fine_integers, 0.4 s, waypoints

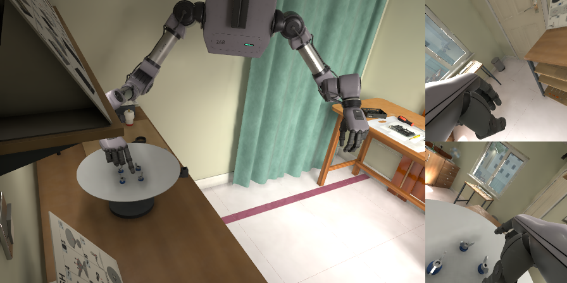R 573 -358 196, 23 19 -95, 73 62 30, 70, tips 15 -12 123, 26 103 125, 5 44 74, -11 40 66, -27 38 59. L 461 419 307, 0 0 -100, -98 -20 0, 23, tips 15 -28 124, 22 -66 125, 5 -65 125, -11 -40 66, -27 -38 60. Base. Camera 1473 -64 857, -87 1 -50, -5 99 9
57253,-35798,19582,12596,27095,4140,6996,1490,-1172,12278,2566,10297,12527,500,4351,7387,-1133,4026,6578,-2705,3763,5949,46099,41916,30690,-24276,19896,16,2297,1522,-2787,12384,2218,-6618,12515,500,-6549,12521,-1129,-3993,6589,-2705,-3764,5961,0,0,0

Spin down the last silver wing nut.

62503,-33930,19743,12587,27085,4106,7012,1523,-1152,12291,2612,10450,12424,500,4352,7396,-1157,4038,6499,-2714,3767,5896,46136,41932,30720,-24276,19901,7,2302,1524,-2805,12417,2222,-6596,12515,500,-6544,12524,-1150,-3976,6572,-2714,-3776,6000,0,2,0
